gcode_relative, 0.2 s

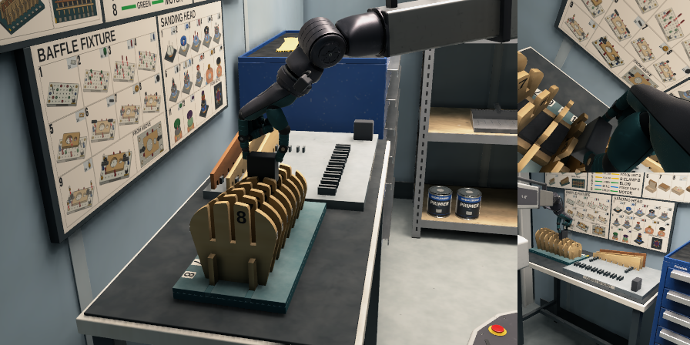R 781 250 182, -1 1 -100, 99 -13 -1, 26, tips 16 13 122, 15 77 123, 7 32 70, -8 29 64, -17 31 57. Base. Camera 625 1204 518, 16 -92 -36, -99 -15 -4

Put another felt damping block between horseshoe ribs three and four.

G91 G1 X0.0 Y0.0 Z-3.6 A0.0 B0.0 C0.0 S10.8
